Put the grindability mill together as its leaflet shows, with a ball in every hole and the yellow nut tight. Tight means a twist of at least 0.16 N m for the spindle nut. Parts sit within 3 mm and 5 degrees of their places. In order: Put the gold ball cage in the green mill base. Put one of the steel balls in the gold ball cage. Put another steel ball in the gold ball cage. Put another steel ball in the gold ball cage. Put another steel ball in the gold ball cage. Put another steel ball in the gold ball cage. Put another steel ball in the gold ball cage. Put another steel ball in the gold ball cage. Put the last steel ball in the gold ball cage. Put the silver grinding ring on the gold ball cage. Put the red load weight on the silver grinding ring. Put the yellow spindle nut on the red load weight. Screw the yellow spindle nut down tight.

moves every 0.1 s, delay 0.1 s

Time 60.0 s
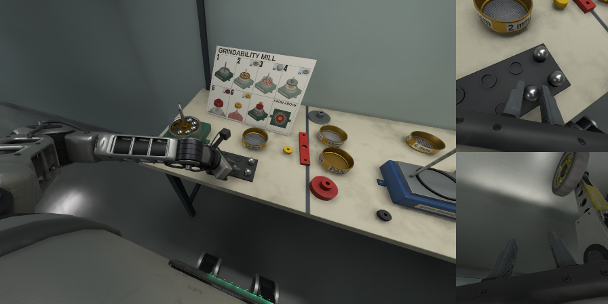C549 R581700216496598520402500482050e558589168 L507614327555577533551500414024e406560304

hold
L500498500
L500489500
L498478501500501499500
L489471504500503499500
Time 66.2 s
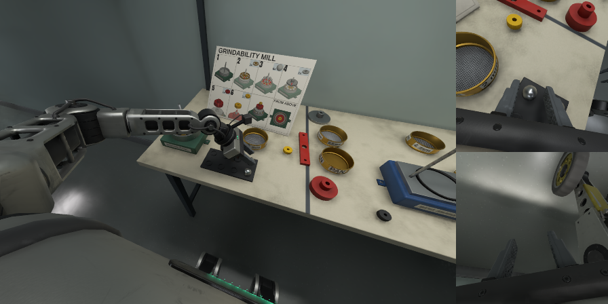C549 R581700216496598520402500482050e558589168 L523611335566575498498499400040e419555314

L500508499
hold
L500501500
L500500501500500500477
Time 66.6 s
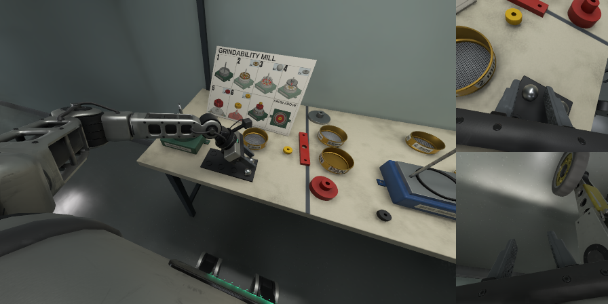C549 R581700216496598520402500482050e558589168 L523614334566575498498499400040e420556314

hold
hold
hold
L501498500
L500489500501501500500
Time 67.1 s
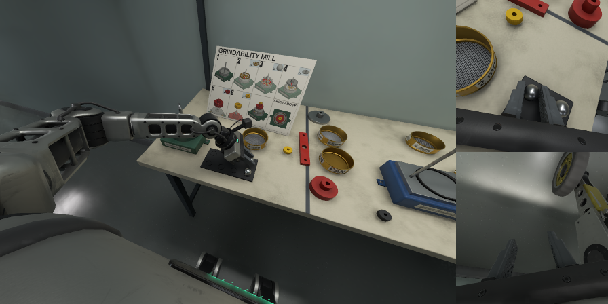C549 R581700216496598520402500482050e558589168 L523614335566575498498499400024e420556314

L497478500
L487472502501502500500
L475472504501503499500
L462478506502503499500
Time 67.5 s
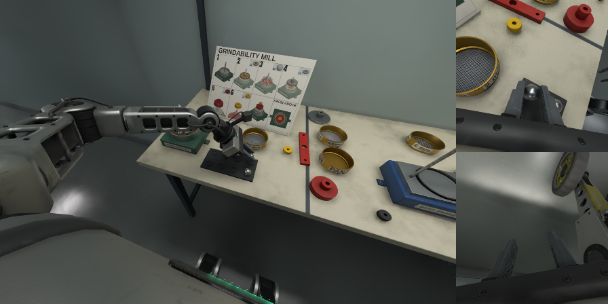C549 R581700216496598520402500482050e558589168 L519605335566575498496501400024e413551313

L453486508502504499500
L449490509502504498500
L448491508502504498500
L448491508503505499500
